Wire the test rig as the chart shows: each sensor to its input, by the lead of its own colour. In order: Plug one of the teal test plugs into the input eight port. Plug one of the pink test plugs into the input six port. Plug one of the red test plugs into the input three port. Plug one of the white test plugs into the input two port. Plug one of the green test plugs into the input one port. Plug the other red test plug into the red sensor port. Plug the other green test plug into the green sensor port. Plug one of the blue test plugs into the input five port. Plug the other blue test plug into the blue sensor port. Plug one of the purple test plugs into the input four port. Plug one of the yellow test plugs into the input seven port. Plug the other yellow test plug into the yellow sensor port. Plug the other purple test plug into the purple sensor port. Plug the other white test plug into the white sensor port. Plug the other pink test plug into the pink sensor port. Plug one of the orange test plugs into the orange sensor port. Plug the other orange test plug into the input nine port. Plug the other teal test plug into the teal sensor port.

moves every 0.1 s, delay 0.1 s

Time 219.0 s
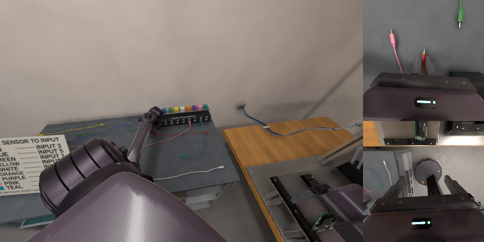C545 R575589252500600499525500403110e604507184 L443669381466594497491499600011e445621295 E542545

L465495494500502501500
L462497493500502501500
L462497492500502501500
L461496493500502502500
L461495494500502502500
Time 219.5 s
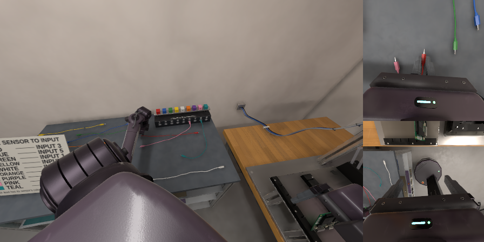C545 R575589253500600499525500403110e605507184 L424667378465594498494500600011e440621290 E542545

L462494494500502501500
L463494493501502501500e490497498
L463491493501503502500
L462489492501503503500
L463487494502503503500
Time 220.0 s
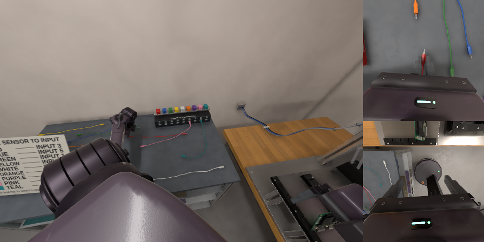C545 R575589253500600499525500403110e605507184 L403664375462593501498499600011e434619288 E542545

L464485494502504504500
L465482495503505504500
L466480495503504504500
L470482495503503504500
L476486495502503503500
